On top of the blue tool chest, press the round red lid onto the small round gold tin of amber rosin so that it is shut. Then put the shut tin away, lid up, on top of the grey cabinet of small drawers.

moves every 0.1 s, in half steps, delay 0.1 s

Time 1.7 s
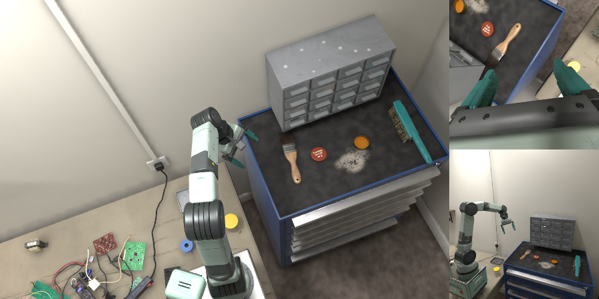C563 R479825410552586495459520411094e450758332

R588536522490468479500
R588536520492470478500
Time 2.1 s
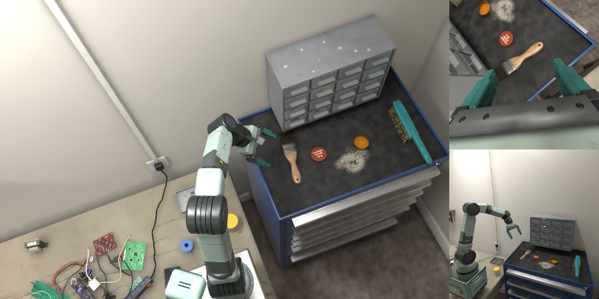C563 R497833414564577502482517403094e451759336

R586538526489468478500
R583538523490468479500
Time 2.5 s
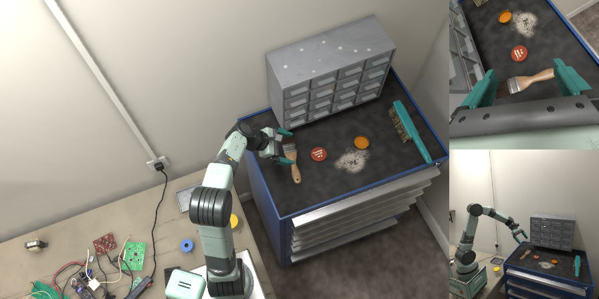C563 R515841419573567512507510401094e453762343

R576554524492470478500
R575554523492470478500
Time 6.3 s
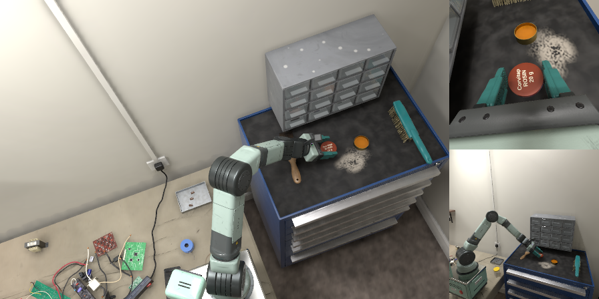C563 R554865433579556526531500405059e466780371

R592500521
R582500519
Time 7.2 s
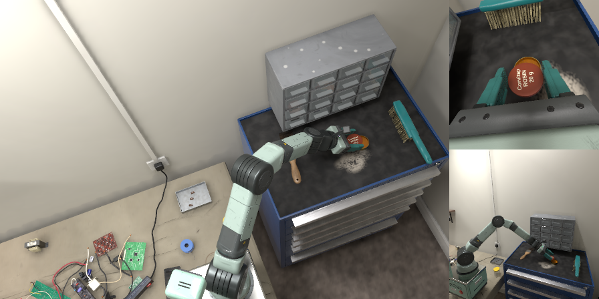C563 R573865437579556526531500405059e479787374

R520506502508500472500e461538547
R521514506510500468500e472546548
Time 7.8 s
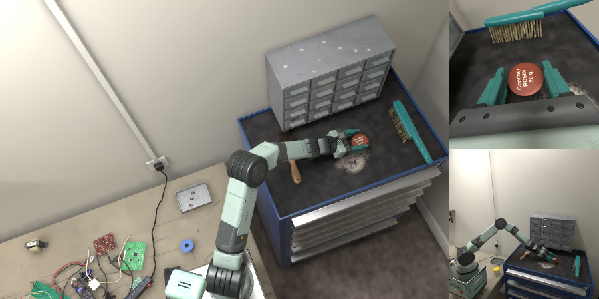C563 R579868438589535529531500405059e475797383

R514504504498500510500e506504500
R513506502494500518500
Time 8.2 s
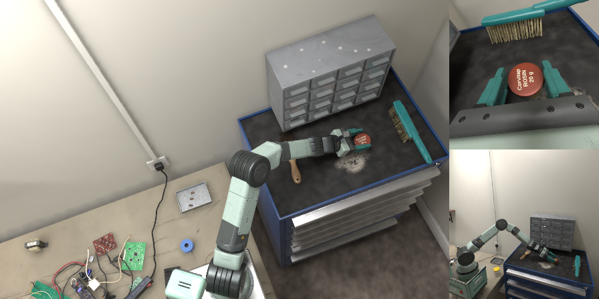C563 R582869439586543528531500405059e476798383

R501506502492498525500
R500504500496498517500
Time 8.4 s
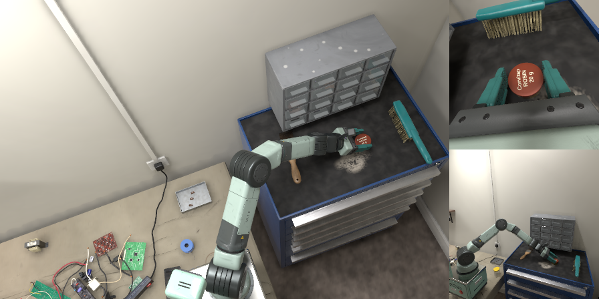C563 R582870439581552526531500405059e481796380

hold
hold
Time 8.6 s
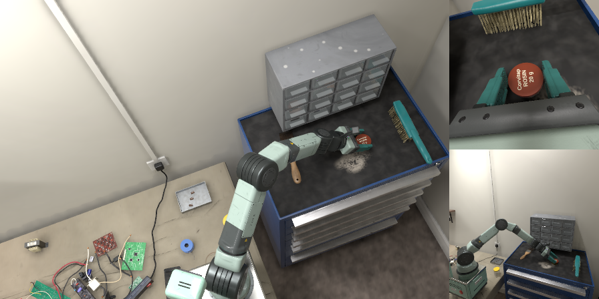C563 R582870439579556526532501405059e483795378

R500500500
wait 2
R500506500
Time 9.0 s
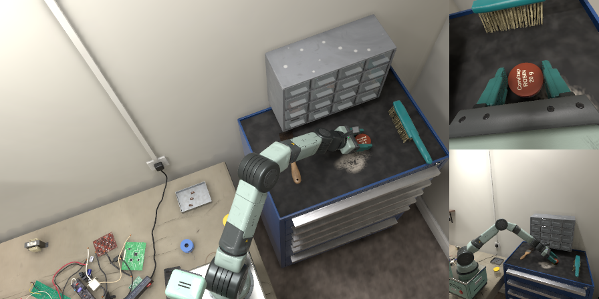C563 R582870439578556526532501405059e483795378

R500510500
R499514498
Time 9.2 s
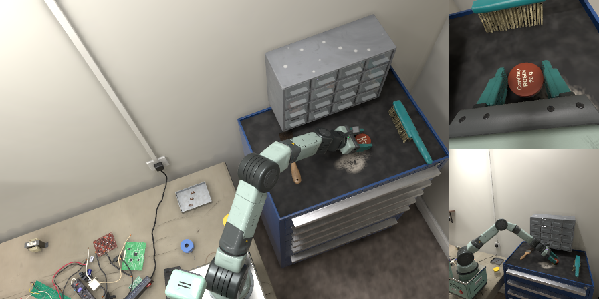C563 R582871439579556526532501405059e483795379

R500516497
R500518497
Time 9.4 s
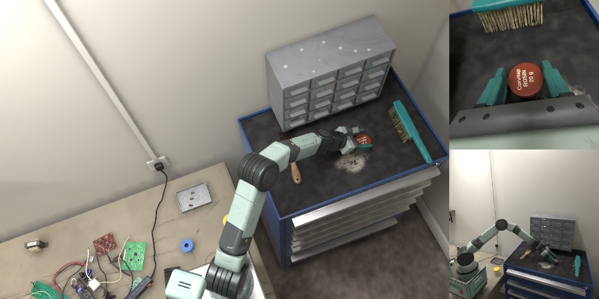C563 R582871439579555527532501405059e482795379

R500520497
hold
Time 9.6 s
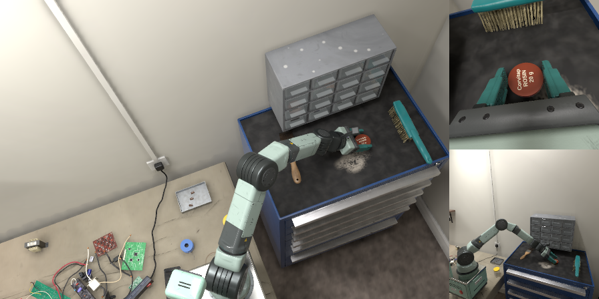C563 R582871439579555527532501405059e482796380

hold
R500504497
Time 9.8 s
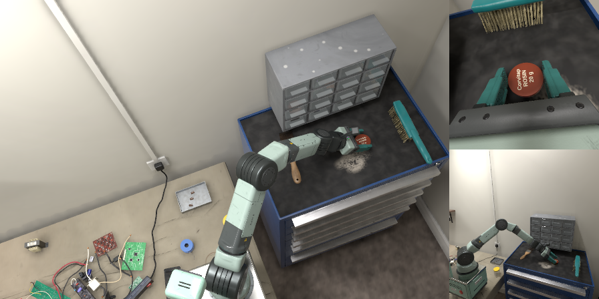C563 R582871439579555527532501405059e482796380

R500482497
R499444498
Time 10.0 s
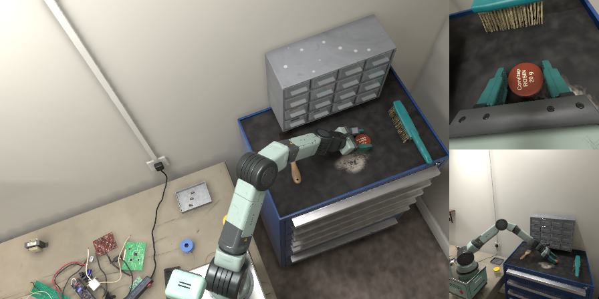C563 R582871439579556526532500405059e483794378

R496408501
R487392498500498500500
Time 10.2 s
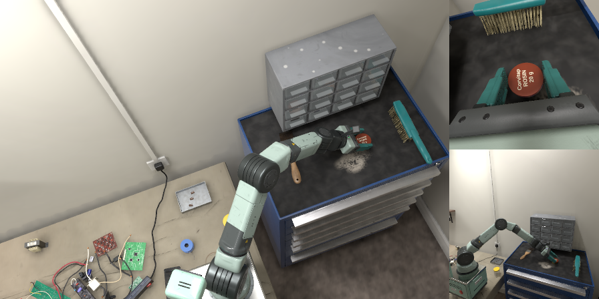C563 R582864439579556526531501405059e484789373

R477392498500494500500
R466388500500492500500
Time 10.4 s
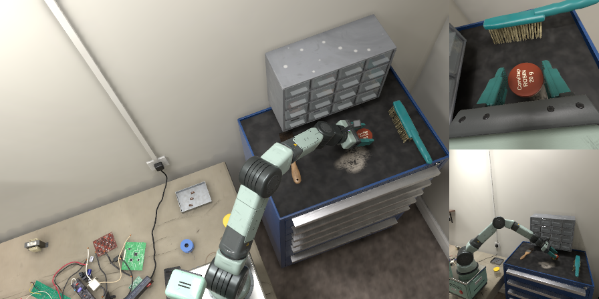C563 R580853438578556527532500405059e484783367

R457394500500490500500
R453392501500486500500
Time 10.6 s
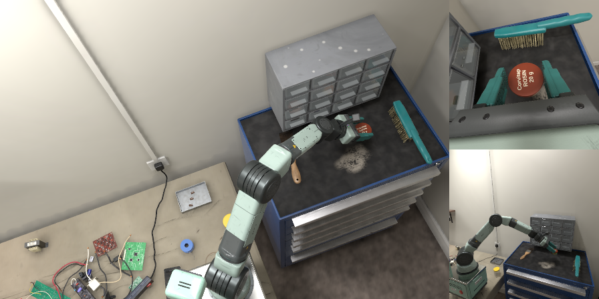C563 R576841439577556530535501407059e482777361

R457394500500486500500
R455390499500486500500
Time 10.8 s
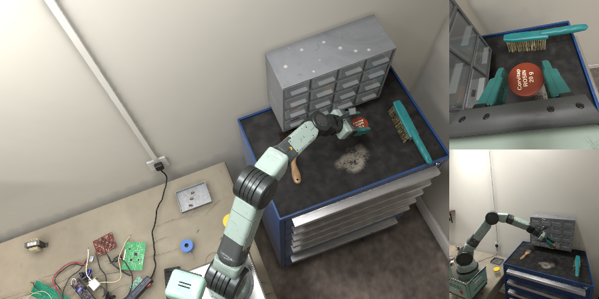C563 R572830438576556533540500408059e480772355

R452394496500486500500
R453398498500488500500
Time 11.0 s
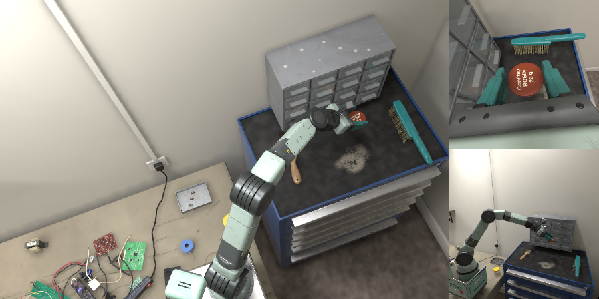C563 R567819438574556537545500411059e478768349

R456396501500488500500
R456396501498486501500
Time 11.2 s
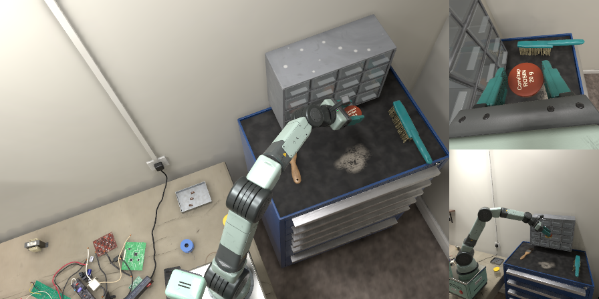C563 R562808438573556540548500413059e476766345

R452394499500486500500
R450396500500486500500
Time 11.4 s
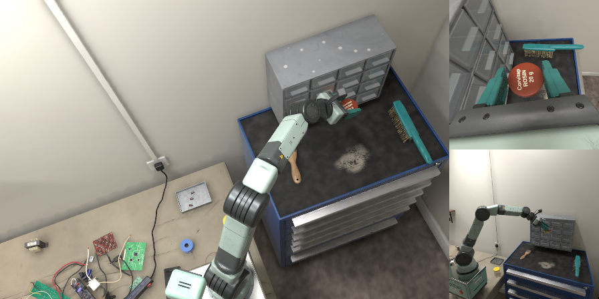C563 R557797438570556544553500415059e474764341

R448400507500488500500
R439406521500486500500
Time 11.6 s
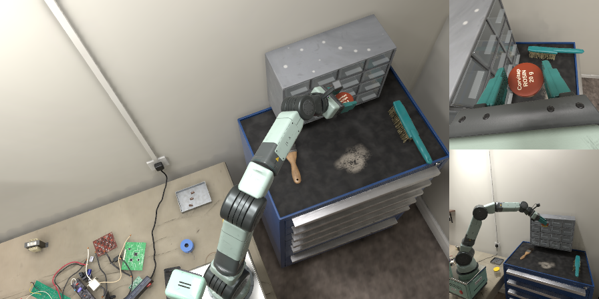C563 R552787438568556547557500418059e473763339

R429424537500486500500
R421448555500488500500
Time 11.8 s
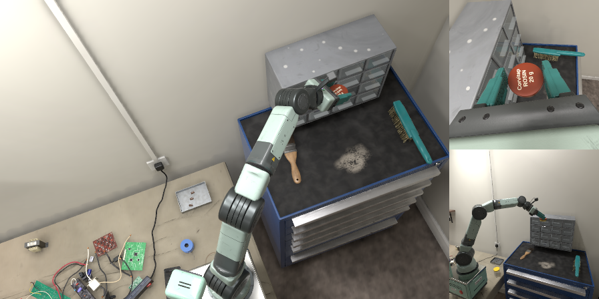C563 R545777441566556550561500421059e472763340

R414470571500488500500
R419490577500488500500
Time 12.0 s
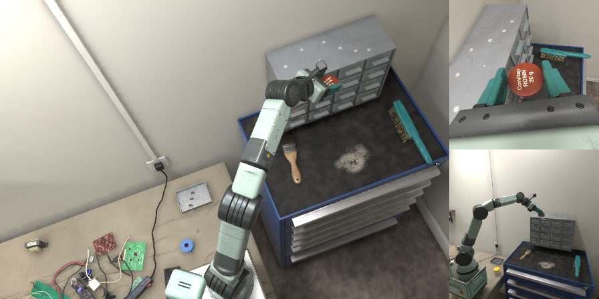C563 R537772447563557553564500423059e471765345

R427502578502490499500
R438508572
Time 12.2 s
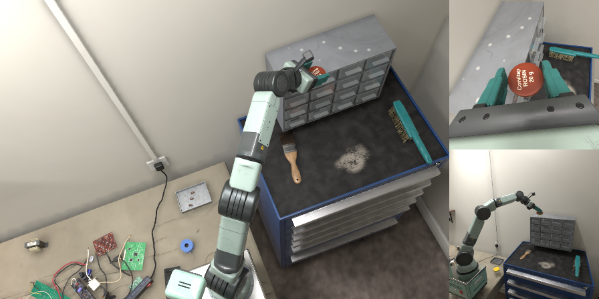C563 R528772455561557556567500426059e470767350

R451508560
R462506545
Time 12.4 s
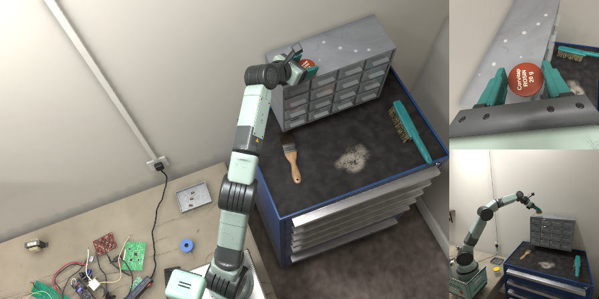C563 R522773462560556557568500427059e469770356

R475506529
R488502513
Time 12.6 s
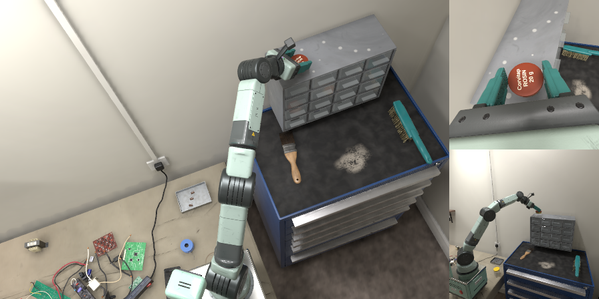C563 R519773466561556557568500427059e468772360

hold
R500500500
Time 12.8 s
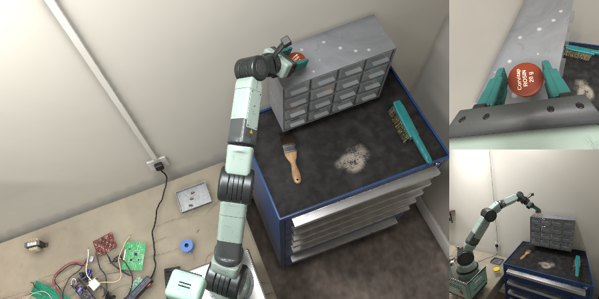C563 R518773467561556557568500427059e468772360

hold
R501502502
R504510507
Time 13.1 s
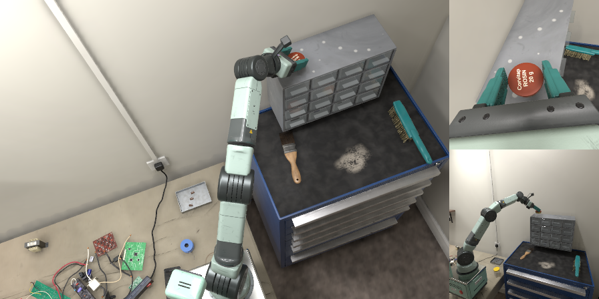C563 R518774468561556557568500427059e468772360

R506520513
R506526516
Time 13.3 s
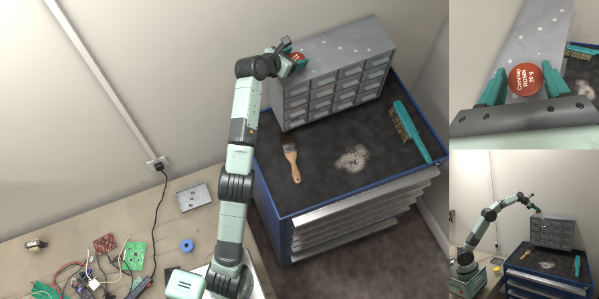C563 R519776469561556557568500427059e468773361

R505524515
R502522511
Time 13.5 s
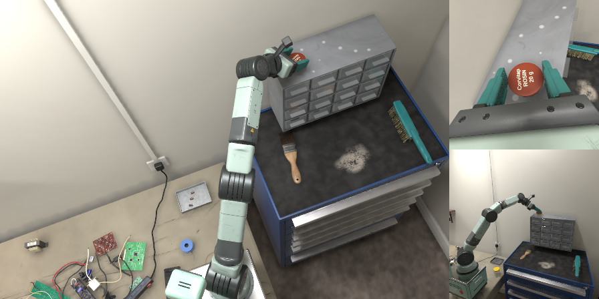C563 R519778470561556557568500427059e469774362

R501520507
R500516503
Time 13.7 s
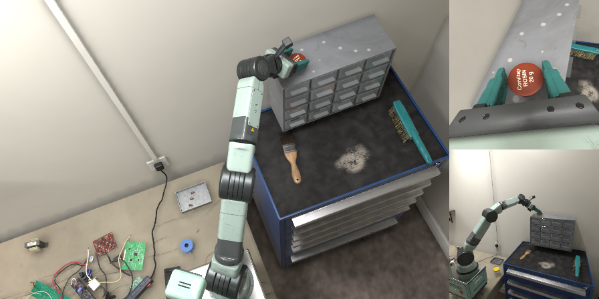C563 R519780471561556557568500427059e469774362

R501510502
R500508500
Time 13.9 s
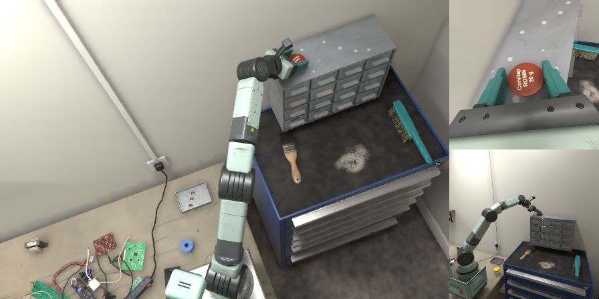C563 R519781471561556557568500427059e469773362

hold
hold
R500500500500500500500
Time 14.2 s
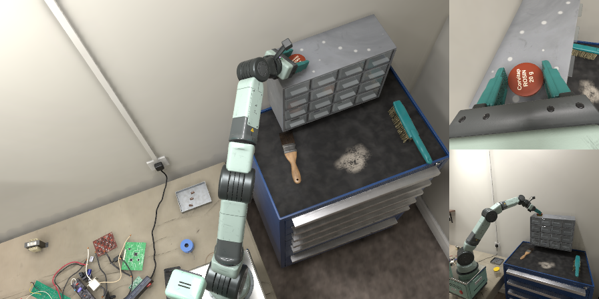C563 R519781471561555557568500427059e469773362

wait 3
R500500500500500500517
hold
hold
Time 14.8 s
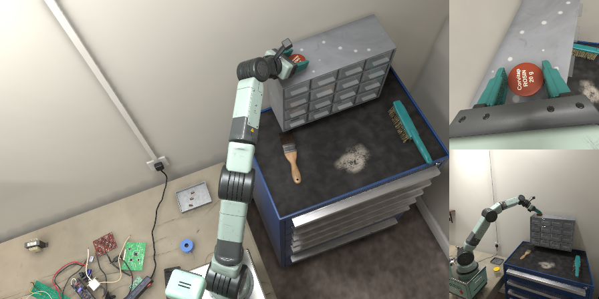C563 R519781471561555557568500427072e469773362

hold
R500500500500500500518
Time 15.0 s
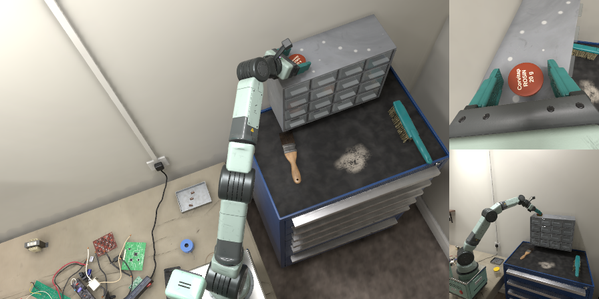C563 R519781471561555557568500427076e469773362

R493492492
R486484483
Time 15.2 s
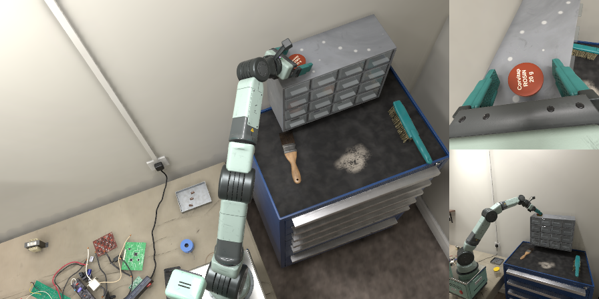C563 R519781471561555557568500427094e468773361

R470468468
R455460457498500501500
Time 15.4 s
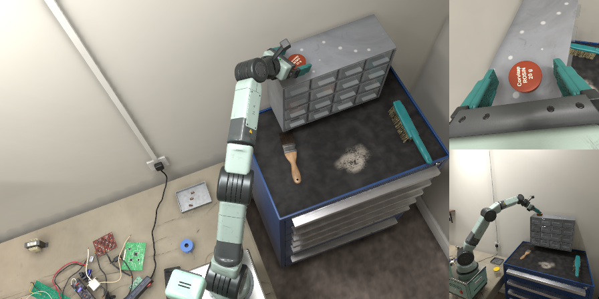C563 R516778468561555557568500427094e467771358

R444454447
R440462446
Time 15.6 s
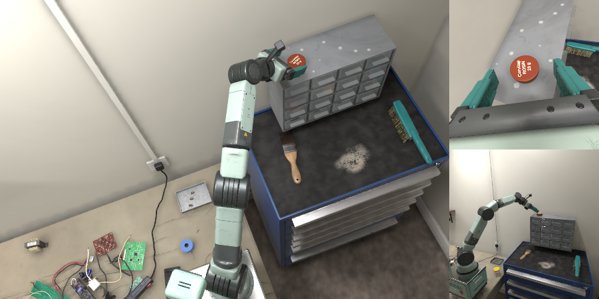C563 R510773463560556557569500427094e464767353

R450470454
R462478464
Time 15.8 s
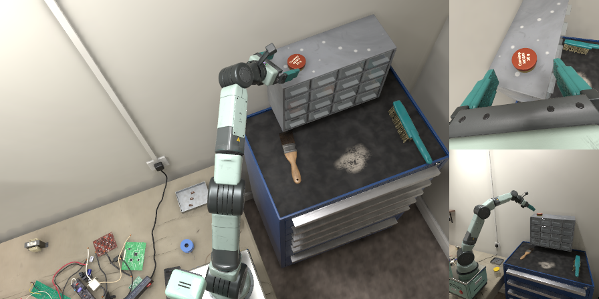C563 R505770458560556557569500427094e461764348

R476488478
hold
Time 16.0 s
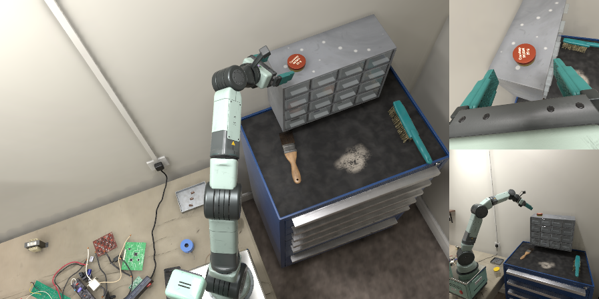C563 R502768455560556557568500427094e460763345

hold
R501500502
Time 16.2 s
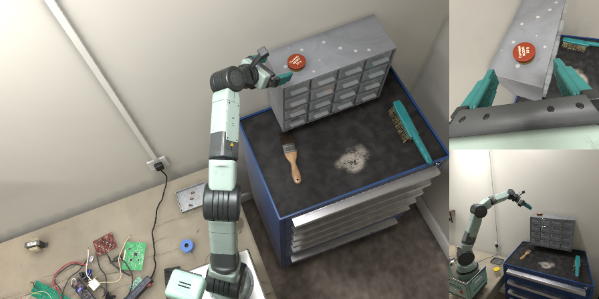C563 R502768455560556557568500427094e460763345

hold
hold
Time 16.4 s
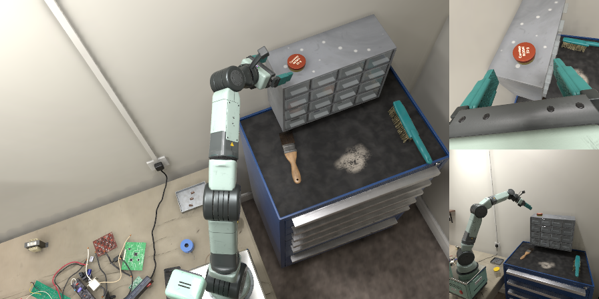C563 R502768455560556557568500427094e460763345

hold
hold
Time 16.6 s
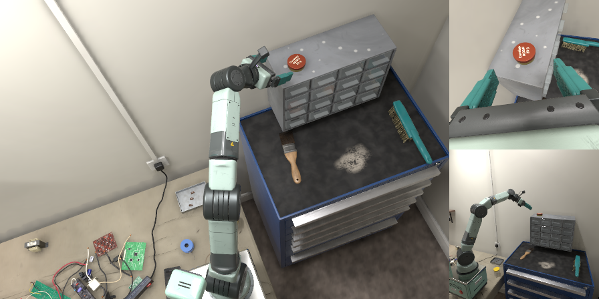C563 R502768455560556557568500427094e460763345

hold
hold
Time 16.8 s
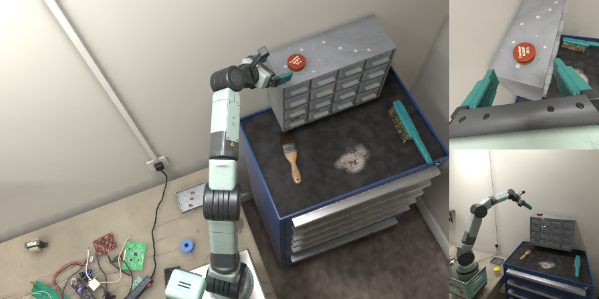C563 R502768455560556557568500427094e460763345

done
